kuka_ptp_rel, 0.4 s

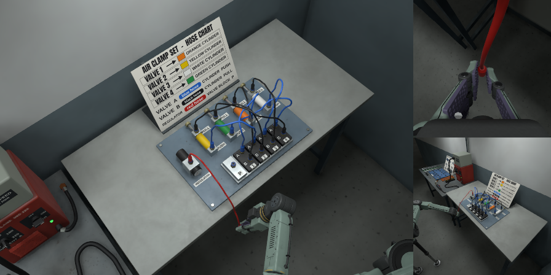R joints -96 85 103 125 -49 -92 -90, 579 335 740, 13 51 -85, 86 -49 -17, 14. Torso joints 621. Base. Camera 185 543 2236, 48 -12 -87, -32 -95 -5

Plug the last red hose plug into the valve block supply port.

PTP_REL {A1 -1.10, A2 1.92, A3 -1.84, A4 2.22, A5 -2.44, A6 -0.90, A7 -0.23}
GRIP(0.0)
